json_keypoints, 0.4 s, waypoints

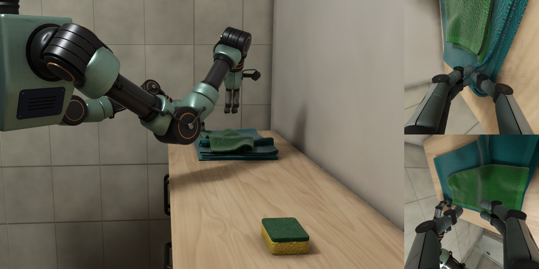R 668 -201 164, 40 39 -83, -59 -58 -56, 30, tips 0 -24 145, 12 23 147, -12 23 146. L 792 31 43, 64 -48 -60, -48 37 -80, 0, tips 0 6 146, 12 -5 147, -12 -5 148. Camera -521 -1102 348, 75 64 -19, 65 -76 0
{"right": {"points": [619.4, -248.3, 263.3, 682.7, -186.4, 178.4, 652.9, -215.4, 150.0], "thumb": [0.0, -24.2, 145.2], "index": [11.5, 23.3, 146.8], "middle": [-11.5, 23.2, 146.5]}, "left": {"points": [716.1, 89.0, 115.4, 787.5, 34.5, 35.2, 797.0, 27.1, 51.2], "thumb": [0.0, 6.1, 146.2], "index": [11.5, -4.6, 147.4], "middle": [-11.5, -5.2, 147.7]}}

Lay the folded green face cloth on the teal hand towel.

{"right": {"points": [619.1, -247.1, 263.7, 682.5, -185.5, 178.8, 652.9, -214.4, 150.5], "thumb": [0.0, -24.9, 144.9], "index": [11.5, 24.1, 146.4], "middle": [-11.5, 24.1, 146.0]}, "left": {"points": [714.9, 103.2, 114.0, 785.6, 48.9, 33.0, 795.5, 41.3, 49.4], "thumb": [0.0, -12.8, 135.9], "index": [11.5, 10.1, 140.0], "middle": [-11.5, 10.2, 140.2]}}
